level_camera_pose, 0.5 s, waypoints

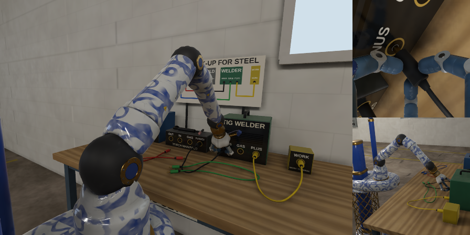R 258 305 890, 34 73 59, -37 68 -63, 22, tips 0 -20 132, 16 9 132, -16 9 132. Base. Camera 1216, 0 15 99, 100 -2 0
R564576472534573559463568437022t500500500i500500500m500500500 B500500500

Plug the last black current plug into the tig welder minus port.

R565576473534572560463569438007t500500499i491498495m509499496
